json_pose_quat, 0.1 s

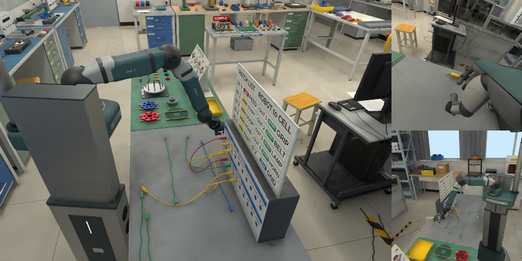R 413 -548 47, 38 2 -92, 5 -100 -1, 14, tips 17 26 106, 17 68 108, 7 44 74. Base. Camera -725 -462 889, 81 5 -58, 7 -100 1
{"arm": {"position": [0.413, -0.548, 0.047], "rotation": [0.008, -0.980, -0.025, -0.195], "gripper": 0.014, "thumb": [0.017, 0.026, 0.106], "index": [0.017, 0.068, 0.108], "middle": [0.007, 0.044, 0.074]}, "base": [0.000, 0.000, 0.000]}

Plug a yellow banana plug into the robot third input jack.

{"arm": {"position": [0.410, -0.595, 0.039], "rotation": [0.000, -0.981, -0.008, -0.196], "gripper": 0.015, "thumb": [0.016, 0.027, 0.106], "index": [0.017, 0.068, 0.107]}}
